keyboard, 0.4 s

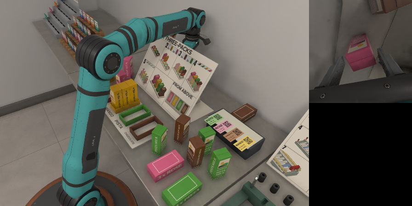R 188 581 1040, 0 100 0, -47 0 -88, 68. Base. Camera 694, 0 64 77, 100 0 0

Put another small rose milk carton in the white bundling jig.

> a1 f8 q1
